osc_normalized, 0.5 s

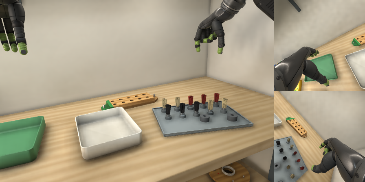R 351 -416 220, 0 0 -100, 98 -18 0, 48, tips 15 3 124, 15 89 125, 6 44 75, -10 40 66, -22 39 60. L 580 110 288, 0 0 -100, -98 21 0, 96, tips 15 12 123, 21 -106 124, 4 -106 125, -13 -107 122, -28 -104 102. Camera 62 254 322, 66 -67 -33, -73 -68 -7

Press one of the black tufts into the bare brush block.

[-0.055, 0.425, -0.338, 0.001, 0.006, -0.270, 0.51, 0.000, 0.105, -0.001, 0.000, -0.086, -0.001, 0.000, 0.000, 0.000, 0.000, 0.000, 0.000, 0.000, 0.000, 0.000, -0.001, 0.002, 0.000, 0.000, 0.000, 0.000, -1.00, 0.000, 0.000, 0.000, 0.000, 0.000, 0.000, 0.000, 0.000, 0.000, 0.000, 0.000, 0.000, 0.000, 0.000, 0.000]
